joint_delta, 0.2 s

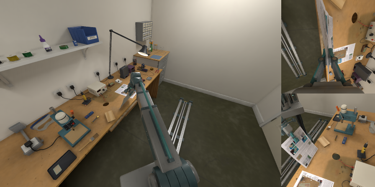R joints 2 101 100 65 13 -87 48, 720 22 215, 25 21 -94, 72 62 33, 1. Torso joints 578. Base. Camera 35 143 816, 72 -24 -66, -32 -95 0

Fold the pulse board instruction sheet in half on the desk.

R479526517517439406523499 B500500500
